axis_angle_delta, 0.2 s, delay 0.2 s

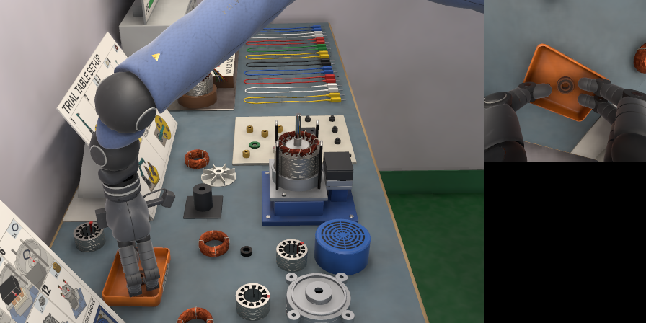R 859 153 17, -3 3 -100, -69 73 4, 43, tips 0 -34 160, 15 30 161, -15 33 161. Base. Camera 383 782 727, 33 -78 -53, -93 -37 -3

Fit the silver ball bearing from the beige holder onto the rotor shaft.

position: -0.6 -3.7 7.8; rotation: -0.12 0.12 -0.99 2.3; gripper: 4.0; thumb: 0.0 0.2 -0.2; index: 0.0 -0.2 -0.1; middle: 0.0 -0.1 -0.1
base: 0.0 0.0 0.0
